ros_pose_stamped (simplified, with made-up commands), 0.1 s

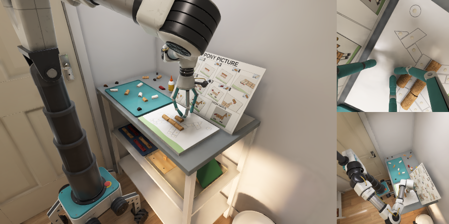R 415 -350 33, 0 0 -100, -99 13 0, 32, tips 0 -47 199, 8 5 200, -9 5 200. Base. Camera -179 -805 532, 61 57 -55, 68 -73 0
pose: {position: {x: 0.4154, y: -0.3505, z: 0.0330}, orientation: {x: 0.659, y: -0.753, z: -0.002, w: 0.000}}
gripper: {position: 0.0320}
thumb: {thumb_x: 0.0000, thumb_y: -0.0469, thumb_z: 0.1991}
index: {index_x: 0.0083, index_y: 0.0046, index_z: 0.1999}
middle: {middle_x: -0.0094, middle_y: 0.0054, middle_z: 0.1996}
base: {forward: 0.0000, left: 0.0000, turn_left: 0.000}

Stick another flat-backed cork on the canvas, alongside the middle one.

pose: {position: {x: 0.4059, y: -0.3491, z: 0.0287}, orientation: {x: 0.658, y: -0.753, z: -0.001, w: 0.000}}
gripper: {position: 0.0318}
thumb: {thumb_x: 0.0000, thumb_y: -0.0468, thumb_z: 0.1988}
index: {index_x: 0.0075, index_y: 0.0041, index_z: 0.1996}
middle: {middle_x: -0.0094, middle_y: 0.0053, middle_z: 0.1997}
base: {forward: 0.0001, left: 0.0000, turn_left: 0.000}
